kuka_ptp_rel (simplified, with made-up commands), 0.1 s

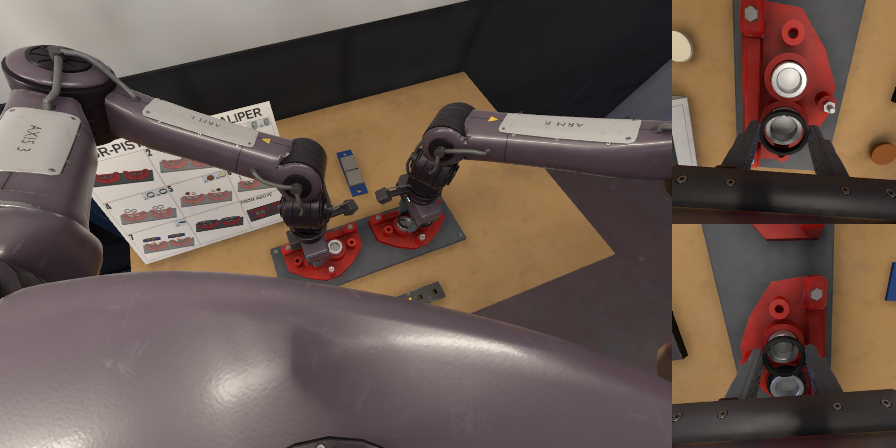R joints 87 27 -114 95 -65 -5 38, 449 -104 81, 0 0 -100, 86 51 0, 44. L joints 81 33 -111 119 -70 -19 114, 325 104 81, 0 0 -100, -86 -51 0, 50. Torso joints 868. Base. Camera 117 11 697, 42 8 -90, 19 -98 0

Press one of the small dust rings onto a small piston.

R: PTP_REL {A1 -0.37, A2 -0.16, A3 -0.12, A4 -0.14, A5 0.26, A6 -0.30, A7 0.01}
R: GRIP(36.1)
L: PTP_REL {A1 -0.24, A2 -0.17, A3 -0.24, A4 -0.03, A5 0.20, A6 -0.77, A7 0.10}
L: GRIP(42.1)
